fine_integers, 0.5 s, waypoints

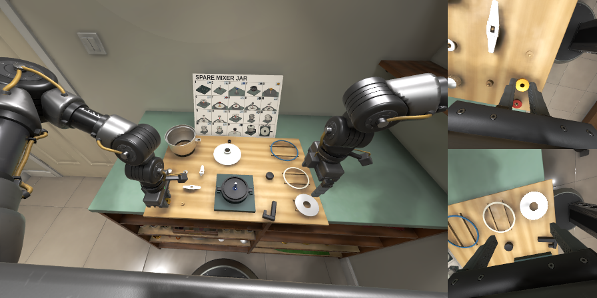R 420 -266 145, 0 0 -100, -100 -1 0, 102. L 361 227 42, 0 0 -100, -100 -1 0, 25. Base. Camera 128 4 615, 65 3 -76, 5 -100 0
42018,-26648,14471,-22287,22119,-37,10243,36098,22682,4166,-22334,22083,14,2480,0,0,0

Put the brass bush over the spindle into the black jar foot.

42028,-26655,14474,-22286,22119,-36,10243,36454,21320,7202,-22332,22079,13,28,1,2,3
